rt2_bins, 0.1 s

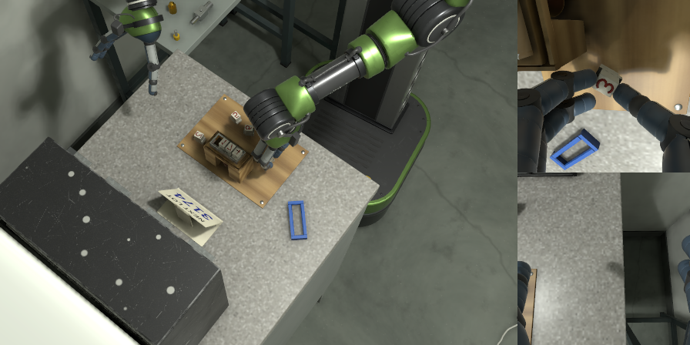R 532 -373 170, 62 -8 -78, -5 -100 6, 126, tips 0 -75 146, 12 74 147, -12 74 147. L 500 -31 54, 20 -11 -97, -94 28 -22, 14, tips 0 17 145, 12 -15 146, -12 -14 146. Camera 1011 249 1324, -34 -21 -92, -52 86 0

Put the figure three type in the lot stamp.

0 128 128 128 128 128 128 0 128 128 128 128 128 128 128 128 128 128 128 132 130 116 120 231 128 128 128 128 128 128 128 128 128
